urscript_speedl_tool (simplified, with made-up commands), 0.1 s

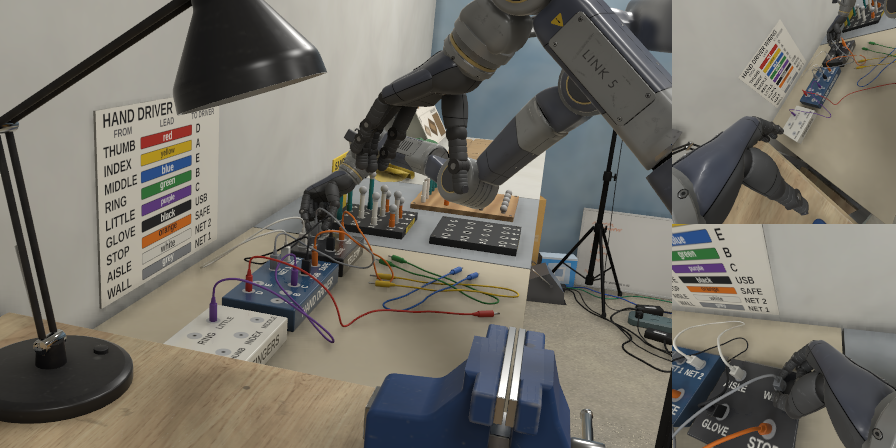R -14 440 1486, -6 76 -65, -93 19 30, 11, tips 15 29 124, 17 64 125, 7 45 64, -10 43 56, -22 41 52. L 101 161 783, -5 100 -2, 70 2 -72, 96, tips 15 12 123, 21 -106 124, 4 -106 125, -13 -107 122, -28 -104 102. Base. Camera 500, 2 28 96, 100 -6 0

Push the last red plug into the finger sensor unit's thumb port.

right: speedl(in_tool([0.043, -0.013, -0.154, 0.00, 0.00, 0.00]), a=5)
right: rq_move(224)
right: set_thumb([0.000, 0.000, 0.000])
right: set_index([0.000, 0.000, 0.000])
right: set_middle([-0.005, 0.003, 0.015])
right: set_ring([0.000, -0.019, 0.016])
right: set_little([0.004, -0.004, 0.016])
left: speedl(in_tool([0.000, 0.000, 0.000, 0.00, 0.00, 0.00]), a=5)
left: rq_move(0)
left: set_thumb([0.000, 0.000, 0.000])
left: set_index([0.000, 0.000, 0.000])
left: set_middle([0.000, 0.000, 0.000])
left: set_ring([0.000, 0.000, 0.000])
left: set_little([0.000, 0.000, 0.000])
set_base([0.000, 0.000, 0.00])
